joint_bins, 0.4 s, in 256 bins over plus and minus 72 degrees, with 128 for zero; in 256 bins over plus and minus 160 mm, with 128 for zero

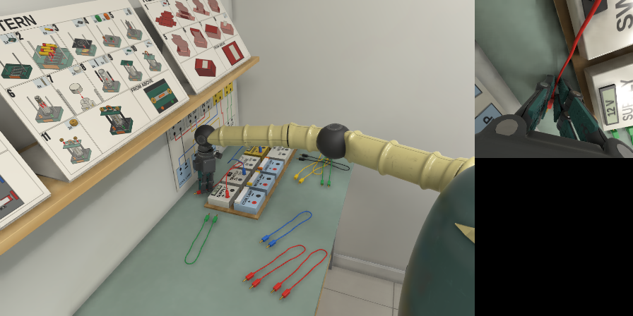R joints 87 4 85 37 97 80 133, 1017 30 842, 2 12 -99, -98 19 0, 11. Torso joints 604. Base. Camera 14 616 1647, 69 -52 -51, -63 -77 -6

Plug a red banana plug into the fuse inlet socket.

132 129 129 128 130 132 124 0 128 128 128 128
